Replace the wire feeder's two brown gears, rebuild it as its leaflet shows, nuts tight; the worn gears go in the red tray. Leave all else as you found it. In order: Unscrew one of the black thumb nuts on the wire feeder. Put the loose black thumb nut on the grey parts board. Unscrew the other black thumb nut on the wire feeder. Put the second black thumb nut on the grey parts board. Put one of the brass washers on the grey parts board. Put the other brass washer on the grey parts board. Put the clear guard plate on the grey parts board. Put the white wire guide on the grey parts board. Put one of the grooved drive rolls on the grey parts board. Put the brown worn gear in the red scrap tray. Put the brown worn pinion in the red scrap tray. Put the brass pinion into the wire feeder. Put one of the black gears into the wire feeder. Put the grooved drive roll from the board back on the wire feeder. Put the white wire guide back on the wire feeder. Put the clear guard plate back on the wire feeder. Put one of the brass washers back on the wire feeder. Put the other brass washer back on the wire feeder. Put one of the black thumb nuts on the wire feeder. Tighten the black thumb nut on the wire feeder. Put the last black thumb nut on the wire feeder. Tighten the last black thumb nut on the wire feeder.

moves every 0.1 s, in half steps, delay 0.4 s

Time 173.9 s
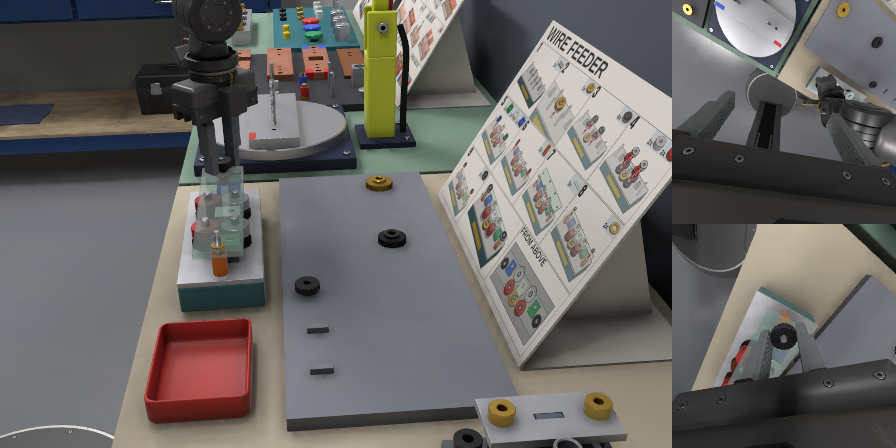C528 R458607489500600500554500584029e485508444 L456519528500600500539500408110e401433564

R498500501500470500500
hold
hold
R500500500500500500500
R500498500
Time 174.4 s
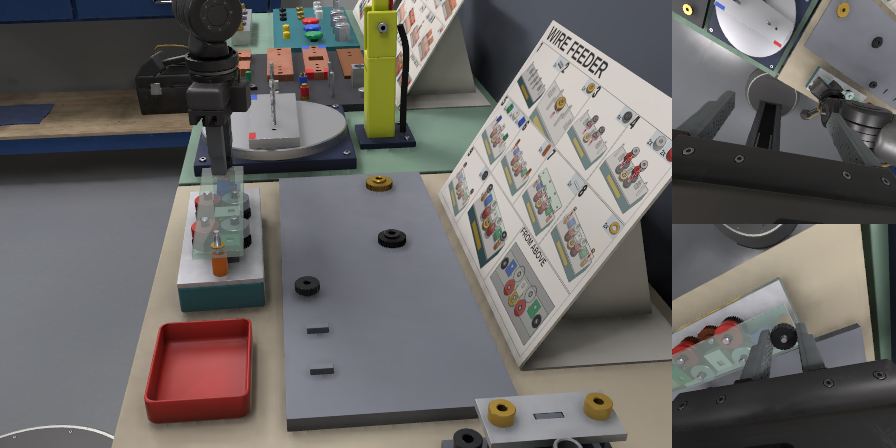C528 R458607489500600500505500600029e485507444 L456519528500600500539500408110e401433564

hold
R498496501
R500500500
hold
hold
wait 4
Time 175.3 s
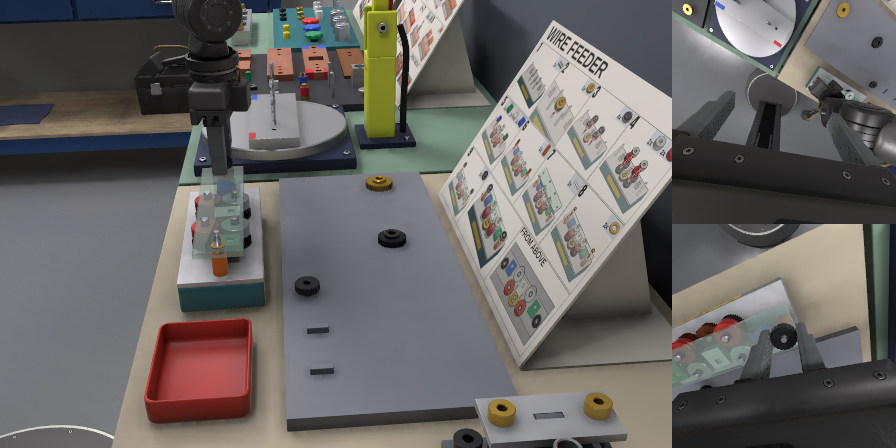C528 R458607489500600500505500600029e485507444 L456519528500600500539500408110e401433564

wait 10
R500500500500500500517
hold
hold
hold
hold
hold
hold
hold
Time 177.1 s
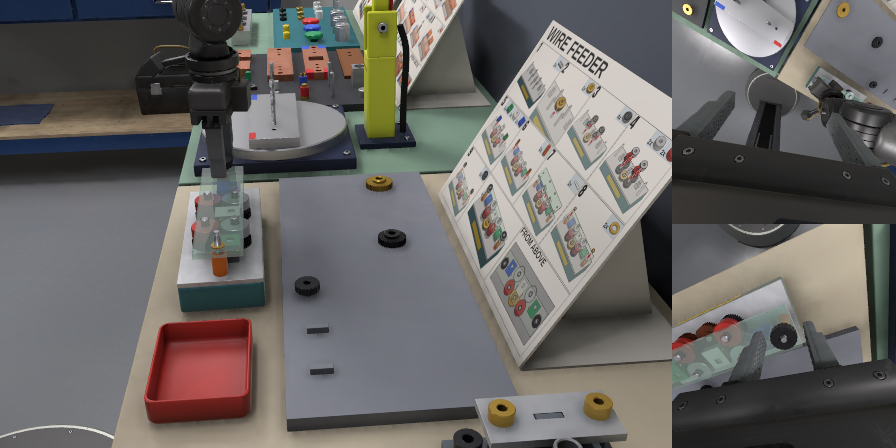C528 R458607489500600500505500600046e485507444 L456519528500600500539500408110e401433564

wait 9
R500500500500512500500
R500500500500536500500
R498500501500556500500
R498500501500564500500
R499500498500566500500
R499500498500566500500
R498500501500564500500
R498500501500564500500
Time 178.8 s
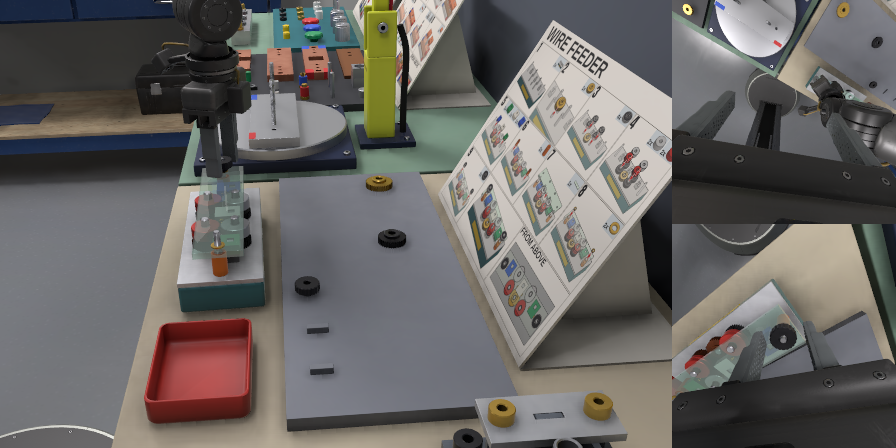C528 R458607489500600500538500593046e485508444 L456519528500600500539500408110e401433564

R500500500500566500500
R500500500500566500500
R500500500500564500500
R500500500500564500500
R500500500500564500500
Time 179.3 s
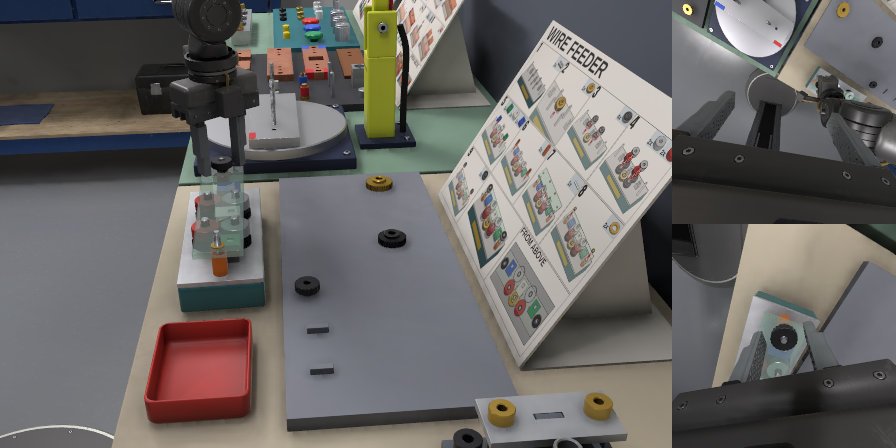C528 R458607489500600500582500557046e485510442 L456519528500600500539500408110e401433564

R498498501500566500500
R498498501500566500500
R498500501499566498500
R500500500499564498500
R501500502500564500500
